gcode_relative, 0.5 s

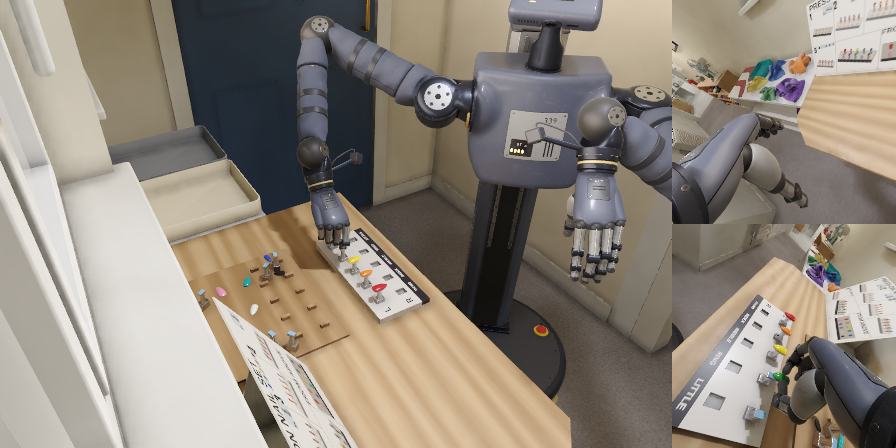R 312 -425 67, 0 0 -100, 84 55 0, 4, tips 18 33 107, 18 58 108, 7 44 64, -10 42 58, -21 41 52. L 527 24 277, 0 0 -100, -100 0 0, 96, tips 15 12 123, 21 -106 124, 4 -106 125, -13 -107 122, -28 -104 102. Base. Camera 1306 -228 873, -79 -16 -59, -18 98 -2

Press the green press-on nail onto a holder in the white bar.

T1 G91 G1 X-4.7 Y7.5 Z-9.1 A-0.1 B-0.1 C0.2 S0.0
